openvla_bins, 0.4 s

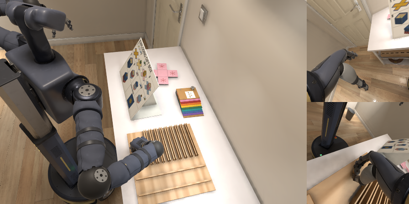R -84 262 1042, -6 62 78, -66 -61 44, 21, tips 15 25 124, 24 59 125, 6 63 125, -10 40 66, -22 39 59. L -545 -422 1222, -6 63 78, -66 56 -50, 96, tips 15 12 123, 21 -106 124, 4 -106 125, -13 -107 122, -28 -104 102. Base. Camera 1002, 6 -63 -78

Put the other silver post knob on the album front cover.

128 126 126 128 128 128 10 128 133 127 127 126 127 128 125 127 128 128 124 129 128 125 128 128 128 128 128 128 255 128 128 128 128 128 128 128 128 128 128 128 128 128 128 128 128 128 128
